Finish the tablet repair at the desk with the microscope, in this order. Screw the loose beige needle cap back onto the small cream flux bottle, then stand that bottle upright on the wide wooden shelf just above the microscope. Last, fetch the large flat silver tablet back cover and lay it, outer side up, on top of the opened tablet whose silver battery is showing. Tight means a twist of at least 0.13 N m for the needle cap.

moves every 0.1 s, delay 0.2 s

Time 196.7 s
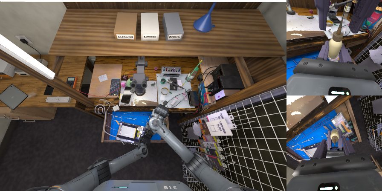C569 R527701285500600501596500472050e573647221 L530723288548526584587500451034e449649209

R502487497492484500500e508496509 L472499505
R501495496492484499500e500499504 L461498506
R502498497492484499500e495502496 L453492509
R503498498493483500500e490505488 L449484511
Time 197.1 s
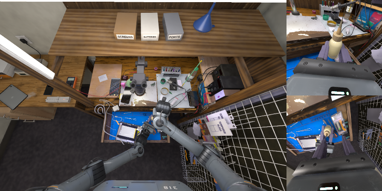C569 R528694283503600491600497496050e580645227 L518722290548526584587500451034e438649209

R502498497494483501500e488506483 L448476512
R502498498495483502500e486506483 L450470512
R502499499496483502500e486505485 L452467512
R502499499496483502500e487504487 L453466513
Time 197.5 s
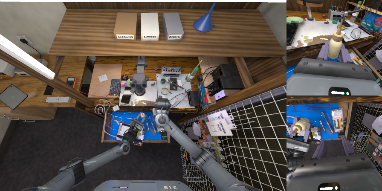C569 R530693282505598482597499522050e575647221 L496712295548527584587500451034e412645209

R502499498496482503500e487503488 L454465514
R502500499497482503500e487502489 L457463515501500500500
R502500499498483503500e488502490 L461459516e461472500
R502499499498483503500 L465456517
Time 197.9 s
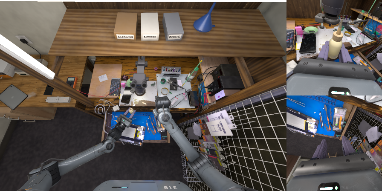C569 R530693282507597478588505548050e569649216 L475696301547526584587500451034e391634209

R502499499498482503500e493501494 L470453518
R502499500499482504500 L476450521
R501500499499483504500 L482448522
R502500499499483504500 L487447522
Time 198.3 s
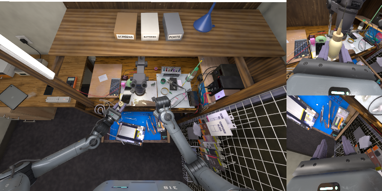C569 R531693281508597478571510570050e565649213 L462675309547526584587500451034e376620211

R502500500500483504500 L492446522
R502500500501483504500 L496445522
R502501499501482504500 L499445522
R502501499501482505500 L500445522
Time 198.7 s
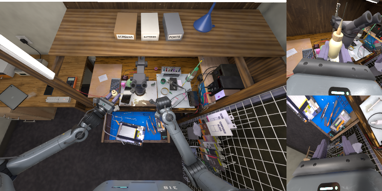C569 R532693281507598480549514586050e565649210 L458651318547526584587500451034e368609216

R502501500502483505500 L501445523
R503501500503484505500 L501445523
R504502500505484504500 L502446523
R504502500506485504500 L502447524
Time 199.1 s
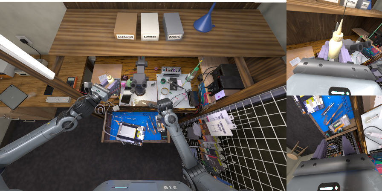C569 R533693281505599484523514596050e564649206 L458627328547526584587500451034e364600223

R505503500506488504500 L507449527
R504502501507492503500 L514454532
R504502501506495502500 L523465538
R504502501505497502500 L531478542
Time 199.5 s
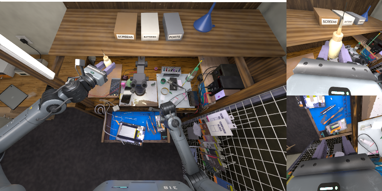C569 R535694281501600495504505600050e565649200 L461604341547526584587500451034e367598236

L538489542
R501500499501499500500 L541497542
L538503538
R500500500 L532506531
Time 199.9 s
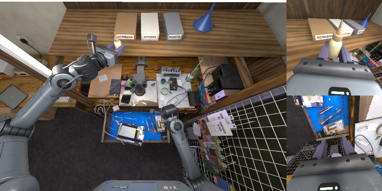C569 R536695281500600499501501600050e566649197 L477598360548526584587500451034e385604257

L522510522
L512515513
L505518505
L501515501
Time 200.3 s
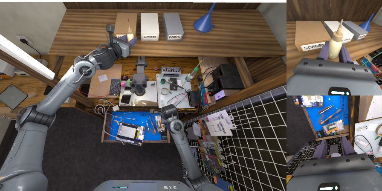C569 R536695281500600500501500600050e566649197 L487602371547526584587500451034e396606265

L500510500
hold
hold
hold
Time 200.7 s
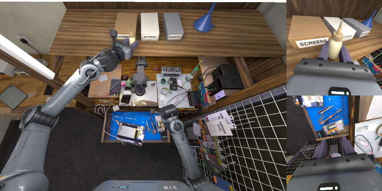C569 R536695281500600499501501600050e566649197 L487606371547526584587500451034e397608264

hold
hold
L500502500
L500504500
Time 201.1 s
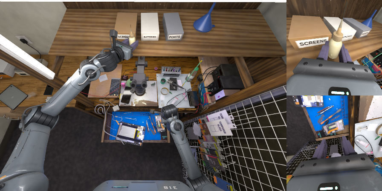C569 R536695281500600499501501600050e566649197 L487606371547526584587500451034e397608264

L500505500
L500504500
L500503500
L500503500
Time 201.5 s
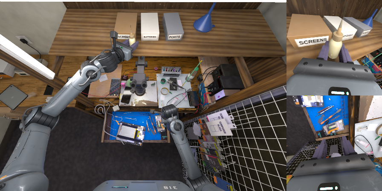C569 R536695281500600499501501600050e566649197 L487608371547526584587500451034e397609264

L500503500
L500504500
L500500500500500500500
hold
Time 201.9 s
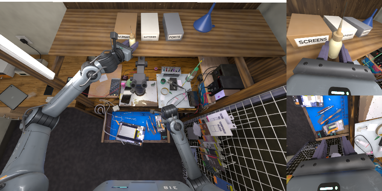C569 R536695281500600499501501600050e566649197 L487608371548525584587500451034e396609264

hold
hold
hold
hold
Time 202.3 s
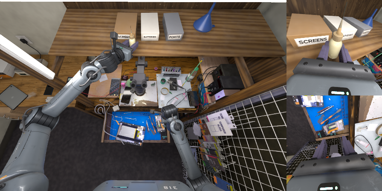C569 R536695281500600499501501600050e566649197 L487608371548525584587500451034e396609264

L500500500500500500528
hold
hold
hold
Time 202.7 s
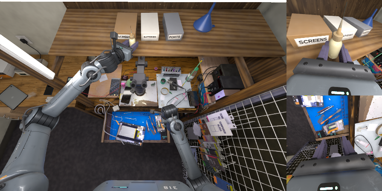C569 R536695281500600499501501600050e566649197 L487608371548525584587500451034e396609264

hold
hold
hold
L497498494
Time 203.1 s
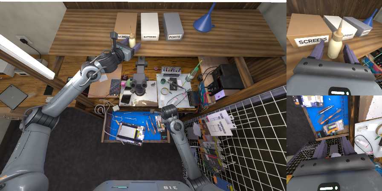C569 R536695281500600499501501600050e566649197 L487608371548525584587500451062e396609264

L492496486
L485493476
L480490467
L476495461498496497500
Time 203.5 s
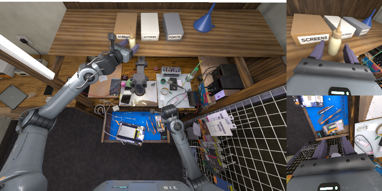C569 R536695281500600499501501600050e566649197 L484606365548525584587500451062e391608260

L473504460497491491500
L472515462496487486500
L472525465494483481500
L473532468491481479500
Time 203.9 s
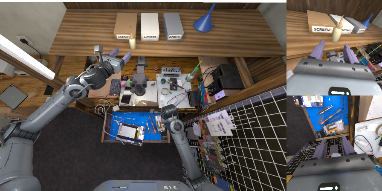C569 R536695281500600499501501600050e566649197 L472608347540524589592488462062e379610245

L475537469489480479500
L478540470487481479500
L481544470485481480500
L484546471484481481500
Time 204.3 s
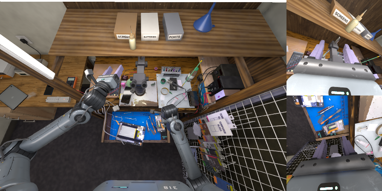C569 R536695281500600499501501600050e566649197 L462623333522529593589454493062e377617229

L488548471482482482500
L491550472481483483500
L494551472480483484500
L497551472478483485500
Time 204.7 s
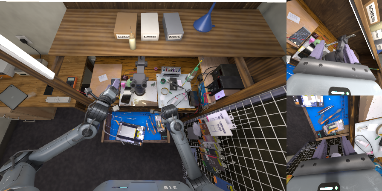C569 R536695281500600499501501600050e566649197 L456644320508548587570435530062e382625219

L500551473477484487500
L503550473477485489500
L505550471477485490500
L506550470476485491500
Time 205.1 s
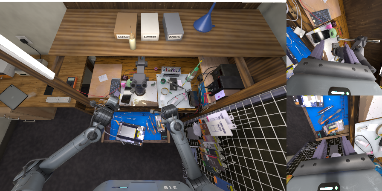C569 R536695281500600499501501600050e566649197 L456666308502574567544439566062e393636207

L507550471475485493500
L510548471475486495500
L512546471476486496500
L513541472478487497500
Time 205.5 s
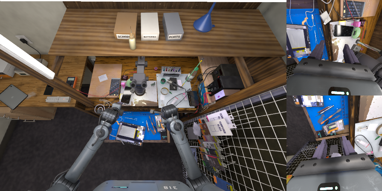C569 R536695281500600499501501600050e566649197 L460689295500593535520465592062e419646195

L512535475480490498500
L510527481484492499500
L507520486488494500500
L504512491493497500500
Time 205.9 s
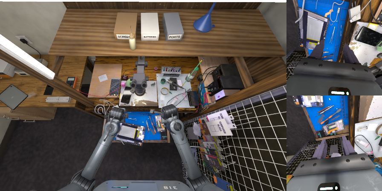C569 R536695281500600499501501600050e566649197 L465705284500600506503494600062e433649196

hold
L500501499
hold
hold
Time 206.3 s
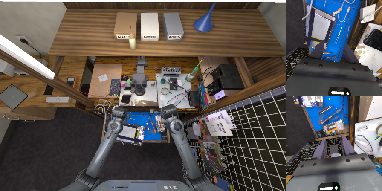C569 R536695281500600499501501600050e566649197 L466708281500600500500500600062e436649197

B500502500
B499506499
B498513498
B496519497
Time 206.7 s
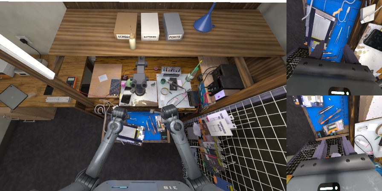C569 R536695281500600499501501600050e566649197 L466708281500600500500500600062e435649197

B495526495
B495532494
B494537494
B493542493
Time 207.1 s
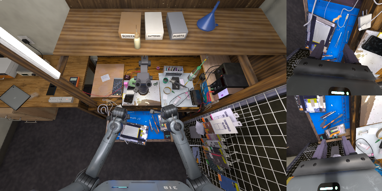C569 R536695281500600499501501600050e566649197 L466708281500600500500500600062e435649197

B492547492
B491551491
B491556491
B490560490
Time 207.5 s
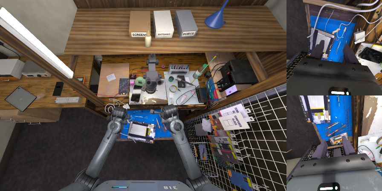C569 R536695281500600499501501600050e566649196 L466708281500600500500500600062e435649197

B490563489
B490565489
L500500500500499500500 B489567489
B488568488
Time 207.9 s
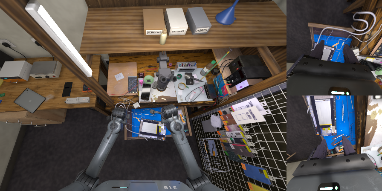C569 R536695281500600499501501600050e566649197 L466708281500600500500500600062e435649197

B488570488
B489570488
B489570488
B489569488
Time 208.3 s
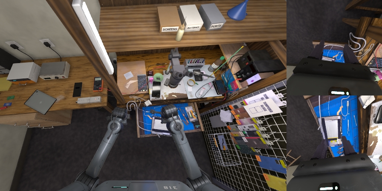C569 R536695281500600499501501600050e566649197 L466708281500600500499500600062e435649197

B489568488
B489566489
B489563490
B490560490
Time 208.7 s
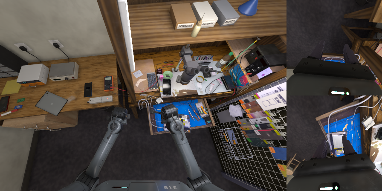C569 R536695281500600499501501600050e566649197 L466708281500600500499500600062e435649197

B491557490
B491553491
B492548492
B493544492
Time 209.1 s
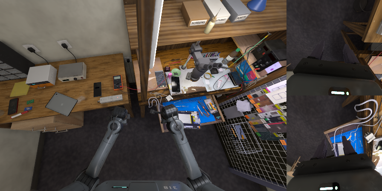C569 R536695281500600499501501600050e566649197 L466708281500600500499500600062e435649197

B494539493
B494533494
B495527496
L502500500 B496521497
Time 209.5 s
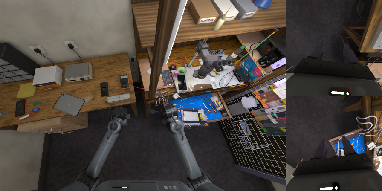C569 R536695281500600499501501600050e566649197 L466708281500600500499500600062e436649197

B498515497
B499509498
hold
B500504500
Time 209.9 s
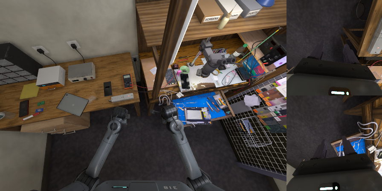C569 R536695281500600499501501600050e566649197 L466708281500600500499500600062e436649197

B500510498
B499517497
B499523497
B500529496
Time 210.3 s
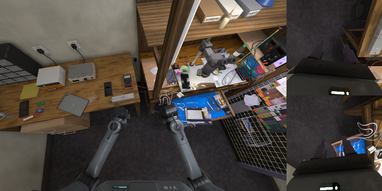C569 R536695281500600499501501600050e566649197 L466708282500600500499500600062e435649197

B500534494
B500539493
B499545493
B499549493
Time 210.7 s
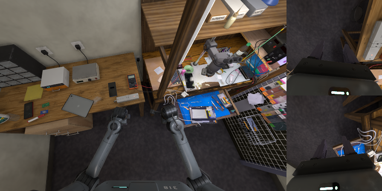C569 R536695281500600499501501600050e566649197 L466708281500600500499500600062e435649197

B500553492
B500557491
B500561490
B500564490
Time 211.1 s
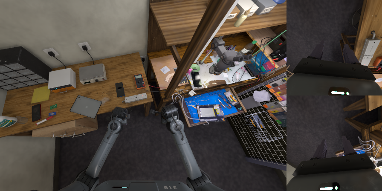C569 R536695281500600499501501600050e566649196 L466708281500600500499500600062e435649197

B500567489
B499568489
B499570489
B500571489
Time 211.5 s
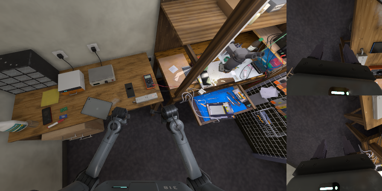C569 R536695281500600499501501600050e566649196 L466708281500600500499500600062e435649197

B500571489
B500571489
B500570488
B500569489
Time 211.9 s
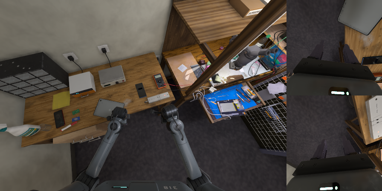C569 R536695281500600499501501600050e566649197 L466708281500600500499500600062e435649197

B500568489
B499566490
B499562490
B500559491
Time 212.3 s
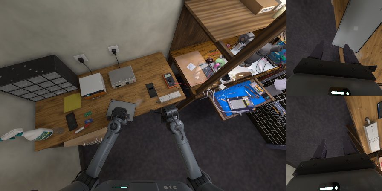C569 R536695281500600499501501600050e566649196 L466708281500600500499500600062e435649197

B500556491
B500551492
B500547492
B499542493
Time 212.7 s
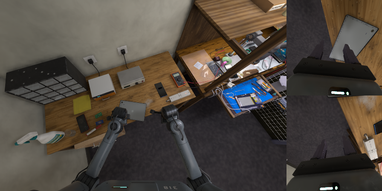C569 R536695281500600499501501600050e566649197 L466708281500600500499500600062e436649197

B499537494
B500531495
B500525496
B500519497
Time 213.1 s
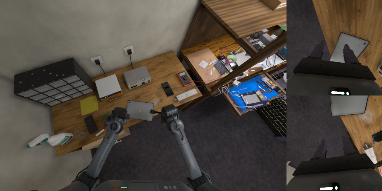C569 R536695281500600499501501600050e566649197 L466708281500600500499500600062e436649197

B500513498
B500507499
hold
hold
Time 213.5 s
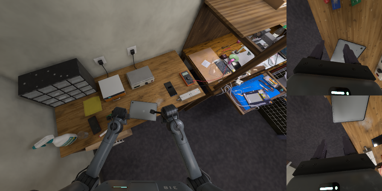C569 R536695281500600499501501600050e566649197 L466708281500600500499500600062e435649197

hold
hold
hold
R500507504500501500524 L500504506500501500510
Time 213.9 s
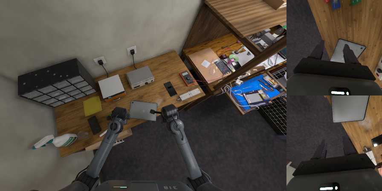C569 R536695281500600499501501600050e566649197 L466708281500600500499500600062e435649197

R500515509 L500509513500502500500
R499523516500502500500 L500513521500502500500
R498529519500503500500 L500517526500503500500
R499533521501503500500 L500519529500504500500
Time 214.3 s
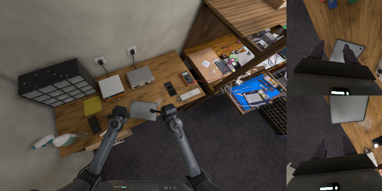C569 R536701285500600499503501600058e565649200 L466712287500600500502500600072e438649201

R499534522501503500500 L500519530501503500500
R499533521500503500500 L500519529501503500500
R498530519501503500500 L499518527500503500500
R499525515501503500500 L499514522500503500500
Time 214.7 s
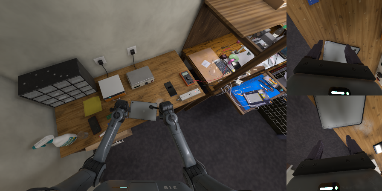C569 R535716295500600499507501600074e561649209 L466720300500600500507500600072e443649214

R500519511 L500511516501502500500
R500513508500501500500 L500508511501502500500
R500509505500501500500 L500505508
R500504503 L500502504
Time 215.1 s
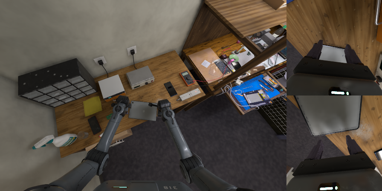C569 R535725300500600499510501599074e559649216 L466726308500600500511500599072e444647223

hold
R500500500
hold
R500501500 L500501500
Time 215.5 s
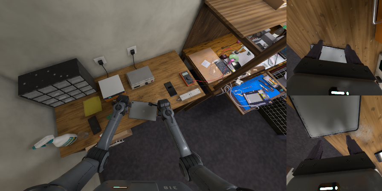C569 R535726301500600499511500599074e559649217 L466726309500600500511500599072e445647224

R500505500501501500500 L500506501
R500510499 L501511501
R500511499 L501511500499501499500
R500509500 L500509500
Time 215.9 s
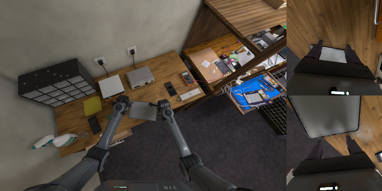C569 R535729301500600500512500599074e558649217 L466729309500600500511500599072e445647225

R500506501 L499506501500500500500
R500504501 L500504500
R500502500
hold
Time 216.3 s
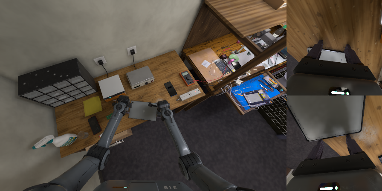C569 R535732301500600500512500599074e558648218 L466732309500600500512500599072e445647226

hold
R499502500 L501503499
R497502500 L503503499
R495502500 L505503499
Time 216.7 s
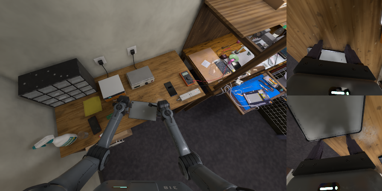C569 R535732301500600500512500599074e558648218 L466732309500600500511500599072e445647226

R494502500 L506503498
R495502500 L505503498
R494502500
R494498499 L505499497
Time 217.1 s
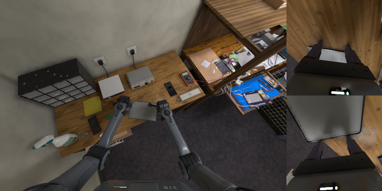C569 R534732301501600500511500599074e558648218 L467732309500600500511500599072e445647226

R494490499 L505491497
R494480498 L505481496
R494472495 L505473493
R493473489 L504473487
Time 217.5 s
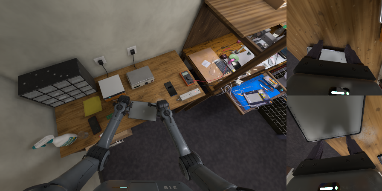C569 R534727300501600500512500599074e559649217 L466727308499600500512500599072e445647224

R492480483 L504480481
R492486483 L504487481
R493490487 L504491485
R493492492 L504493489
